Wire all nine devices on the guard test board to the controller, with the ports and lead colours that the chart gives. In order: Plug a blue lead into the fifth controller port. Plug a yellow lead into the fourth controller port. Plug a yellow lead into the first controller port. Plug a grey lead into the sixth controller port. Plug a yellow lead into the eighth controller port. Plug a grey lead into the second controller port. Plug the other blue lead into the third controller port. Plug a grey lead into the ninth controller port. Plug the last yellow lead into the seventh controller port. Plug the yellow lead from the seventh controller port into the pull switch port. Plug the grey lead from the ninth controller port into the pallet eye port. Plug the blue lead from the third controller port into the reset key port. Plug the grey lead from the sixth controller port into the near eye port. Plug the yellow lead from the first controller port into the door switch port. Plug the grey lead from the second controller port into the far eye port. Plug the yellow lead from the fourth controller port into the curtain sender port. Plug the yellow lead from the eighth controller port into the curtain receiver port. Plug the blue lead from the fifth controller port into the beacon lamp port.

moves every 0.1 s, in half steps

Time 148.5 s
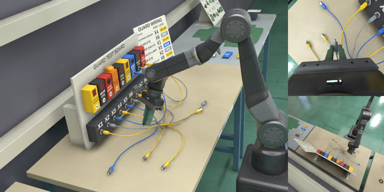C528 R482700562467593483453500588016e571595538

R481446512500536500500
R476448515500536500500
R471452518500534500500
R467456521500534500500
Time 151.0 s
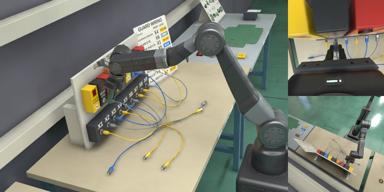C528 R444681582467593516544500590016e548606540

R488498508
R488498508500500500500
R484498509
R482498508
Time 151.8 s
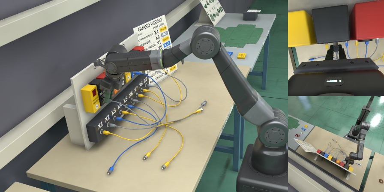C528 R442681583468593516544500590016e545608541

R507498497
hold
hold
R504498499498500500513
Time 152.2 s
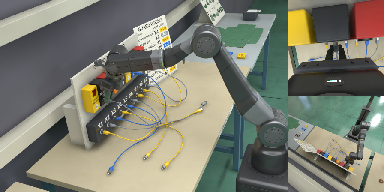C528 R442681583467593516544500590016e546607541

hold
hold
hold
R504498499
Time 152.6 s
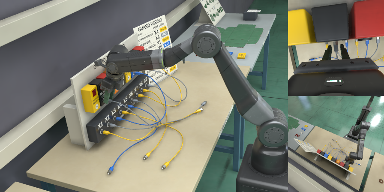C528 R442681583467593516544500590029e546607541

hold
R509490496500502500500
R520478492
R537470492500510500500
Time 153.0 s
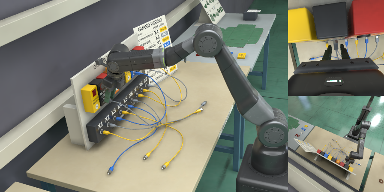C528 R444679582467593516545500589029e548606540

R552466495500524500500
R565474504500532500500
R572486516502534500500
R576496525500536500500
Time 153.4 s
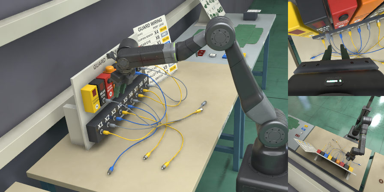C528 R455674583470593522560500580029e558600538

R578502527500538500500
R578506529500538498500
R575506531500538498500
R575508533500538500500
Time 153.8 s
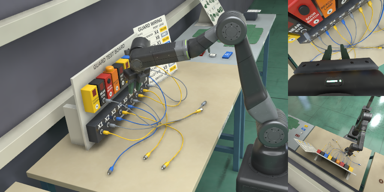C528 R471675589478593529580500559029e567596537

R577510533500538500500
R577512533500538500500
R575514533500536500500
R572514534500536498500
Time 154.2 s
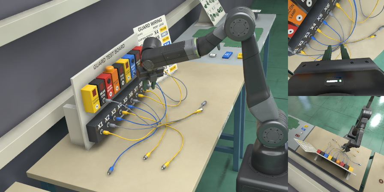C528 R490678597488593535595501531029e575593538

R572516534500538498500
R572518534500538500500
R572520536502536500500
R570522536502538498500
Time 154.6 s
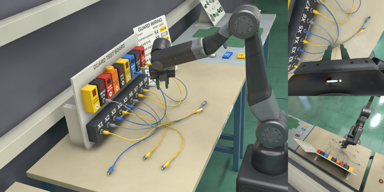C528 R505682606498593537600501503029e578592539

R568524537500538498500
R566528537500536500500
R564530536500536500500
R562532536500538500500
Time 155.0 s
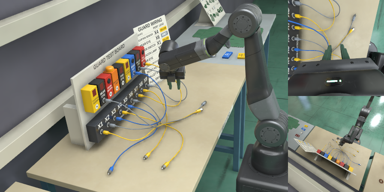C528 R520688614509593536597500474029e579593542

R560538534500538498500
R558542533500538498500
R559544531502538500500
R557546529502536500500
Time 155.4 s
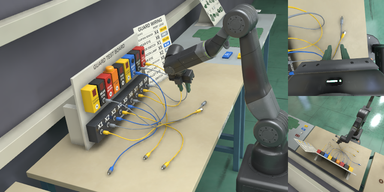C528 R533698622519593531585500447029e576594548

R556546526500536500500
R552552524500538500500
R549556521500538498500
R539558517500534498500
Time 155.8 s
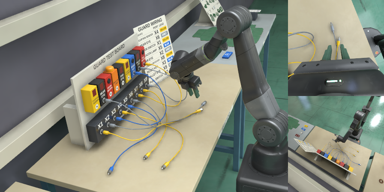C528 R544709627528593525566500425029e572598557

R528558510500530500500
R518550504502522500500
R506536499502512500500
R500522498
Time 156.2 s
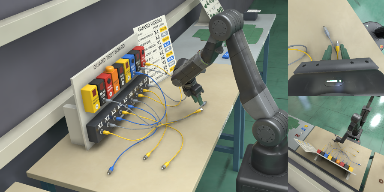C528 R548720629532593520553500415029e567602564

R500510498
R502502498500500500500
hold
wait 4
R498498498
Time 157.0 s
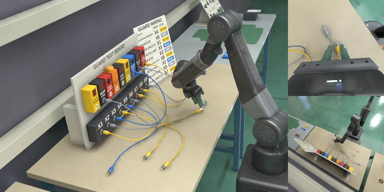C528 R548722629532593520553500415029e566602564

hold
hold
hold
R501514494500504500500
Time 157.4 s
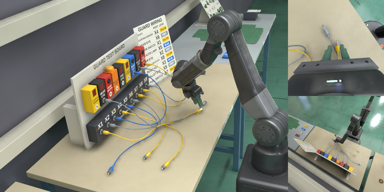C528 R548722629532593520552500415029e566602564

R500530490500506500500
R498534491
R501526494
R503512495
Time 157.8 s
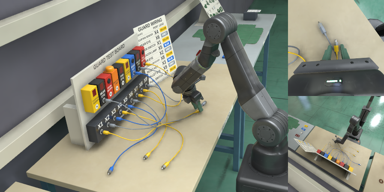C528 R548729628533593519550500414029e563605567

R506502491
R506500489
R506500489
R506498489
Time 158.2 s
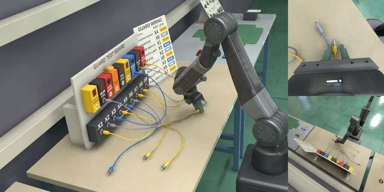C528 R549729626532593519550500414029e563604566

R506500491
R503504495
R503506497
R503506497
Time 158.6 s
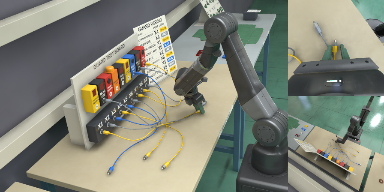C528 R549730625532593519550500414029e563604566

hold
R500500498500502500472
hold
hold
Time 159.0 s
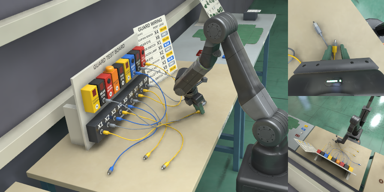C528 R549730625533593519550500413029e563605566

hold
hold
hold
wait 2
R500484498500498500500
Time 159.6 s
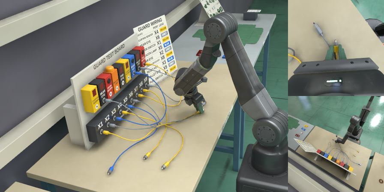C528 R549730625533593519550500413016e563605566

R500464498500494500500
R493450496500484502500
R485446493500472500500
R476446489500466500500
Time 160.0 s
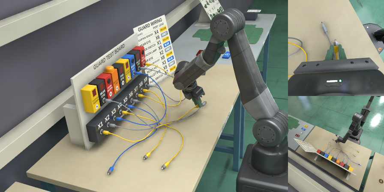C528 R547719624529593524563500422016e568600560

R467448485500466500500
R461450483500466500500
R459452481500464500500
R458454478500464500500
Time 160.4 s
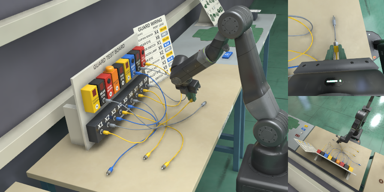C528 R538708620522593531581500442016e573596552

R456456478500464500500
R453458480500464500500
R451460479500464500500
R452462477500464502500
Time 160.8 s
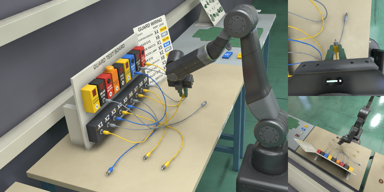C528 R527699615513593536594500466016e577594546

R450464475500464502500
R448466476500464500500
R448466476500464500500
R448468476498464500500
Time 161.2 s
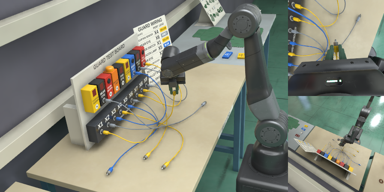C528 R517693611504593538600500490016e579593542

R446470476500464500500
R444470475500464500500
R444470474500464502500
R446472474500464502500
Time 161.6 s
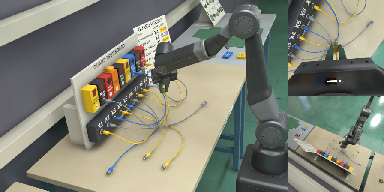C528 R505686605494593537598500518016e579592539

R444474475500464500500
R442476475500464500500
R442476475500464500500
R444478477500464502500
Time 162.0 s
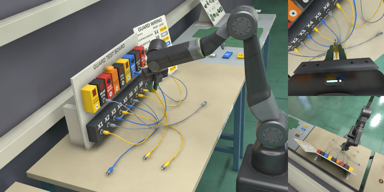C528 R492681600484593534590499544016e576593539

R442478477500464502500
R440480477500464500500
R439484479498464500500
R438488482498464500500
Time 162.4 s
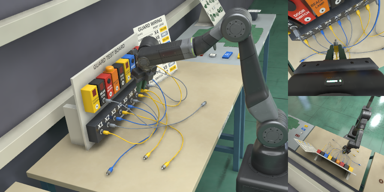C528 R476676595475593527572500570016e571595539

R437490486500464502500
R437496488500464502500
R438502493500464500500
R440510501500468500500
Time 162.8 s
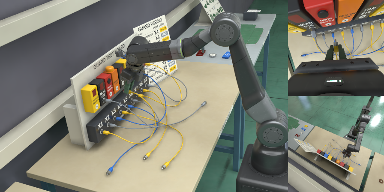C528 R462677592468593519550500587016e562598541

R447516509500476502500
R463516510500486502500
R478512507
R491506504
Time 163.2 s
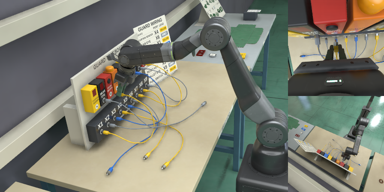C528 R454680594466593515542500591016e554603544

R497500503
hold
hold
R502500498
hold
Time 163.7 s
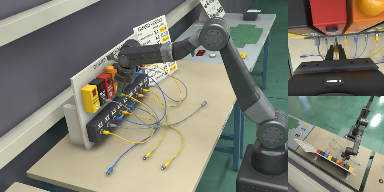C528 R454680595466593516542500591016e554603544

hold
hold
R491498502500498498500
R480500506499496496500
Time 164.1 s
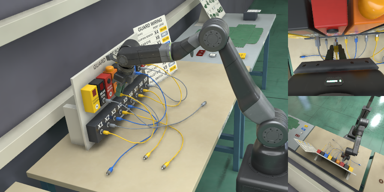C528 R453680595467593515541500591016e553604545

R478502507
R484498507
R489496506
R489498506
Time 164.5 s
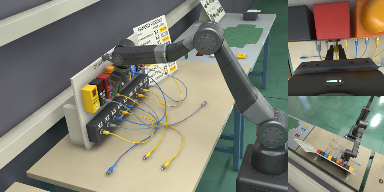C528 R449680596469594514541500591016e548606546

R486498509
R484498509
R486498509
R490498506
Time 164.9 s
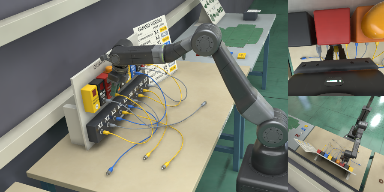C528 R448680597469594514541500591016e546608547

hold
hold
R500498502
R504498499
R507498497
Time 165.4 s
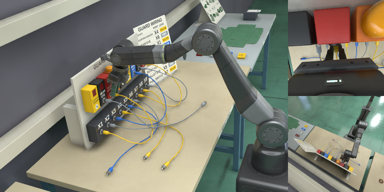C528 R448681597468594514541500591016e547607547

hold
hold
R504496499500498500513
hold
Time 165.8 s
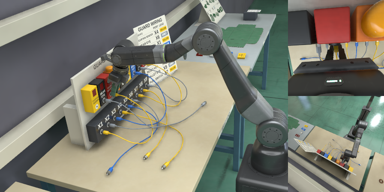C528 R448681597467593514540500592016e548607547

hold
hold
hold
R502500498
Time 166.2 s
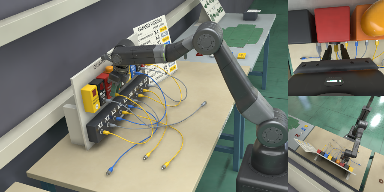C528 R448680597467593514540500592029e548607547

R509494496500502500500
R520480492
R537470492500508500500
R552468497500518500500
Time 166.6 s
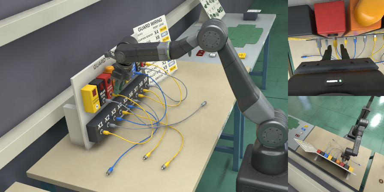C528 R454676596468593516545500590029e552604545

R566476508500526500500
R578488525500532500500
R586500537500536500500
R589506542500536500500
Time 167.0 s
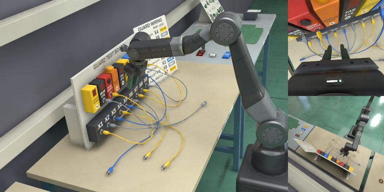C528 R471674602473593523565500576029e563598543

R589510544500536500500
R586512545500536500500
R584514545500536500500
R586516545500536498500
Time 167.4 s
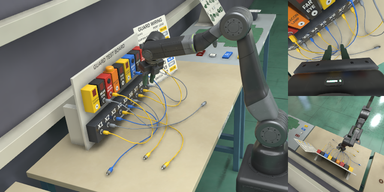C528 R489678612480593530583501555029e572595544

R586516545502536498500
R584518545502536500500
R584518545500536500500
R584520545500536500500
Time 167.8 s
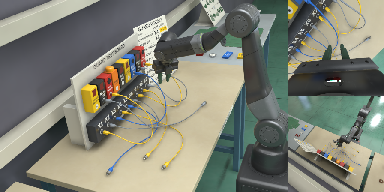C528 R508682623489593534595501530029e578593545

R584522545502538498500
R585524543500538498500
R583528541500536500500
R581532540502536500500
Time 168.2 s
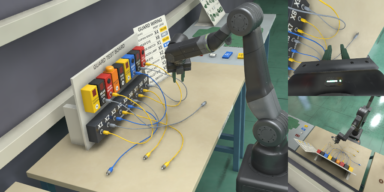C528 R526688632499593536600501502029e581593548

R580538538502536498500
R577546533500536498500
R573554532500536500500
R569558529502536500500
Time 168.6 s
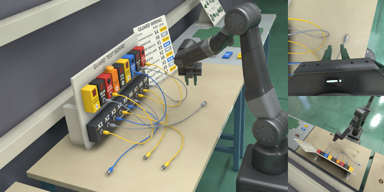C528 R543699640509593535597501475029e580595554

R566562527502536498500
R562564524500536498500
R553568520500534500500
R536566512502530500500
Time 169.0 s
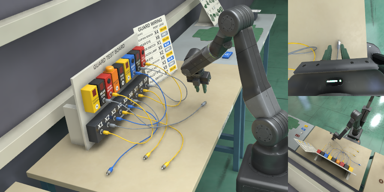C528 R555714646518593532587500450029e576599564

R521556505502520498500
R508538500500510498500
R502520498
R501508496
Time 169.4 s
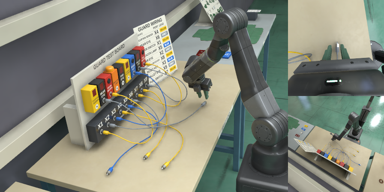C528 R557721646521593531583500444029e573602570

R501502496
R500500498
hold
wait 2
R499506494500504500500
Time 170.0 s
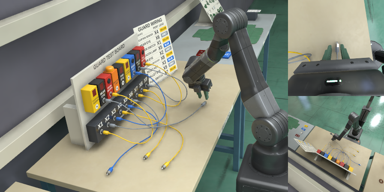C528 R557722646521593531583500444029e572602570

R498516489500508500500
R498524489500510500500
R500528492502508500500
R499528496
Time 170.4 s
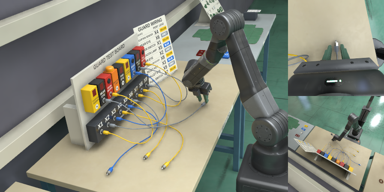C528 R556726645523593530580499439029e570604572

R500520498
R500510498
hold
hold
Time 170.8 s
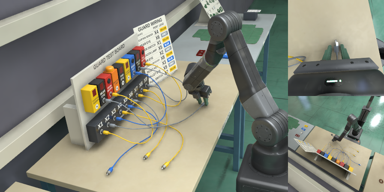C528 R556730644523593530579500439029e568606574

R503498497500500500472
hold
R500498498
hold
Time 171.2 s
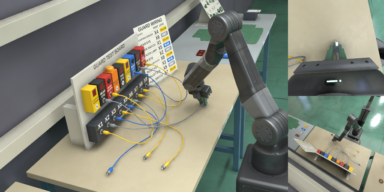C528 R556730644523593530579500439016e568606574

hold
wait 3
R500480498500498500500
R498460498500494500500
R489446495500484502500
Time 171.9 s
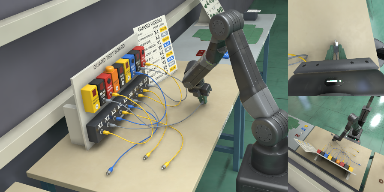C528 R556726644523593530580500441016e570604572

R479442491500474500500
R468440489500468500500
R458440485500464500500
R451442481500462500500
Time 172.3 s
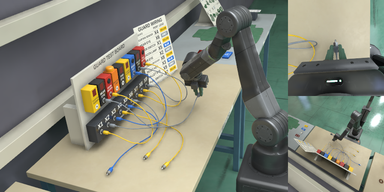C528 R549713642515593535592500461016e575598562

R449446481500464500500
R445448480500464500500
R443452479500464500500
R444454477500464500500
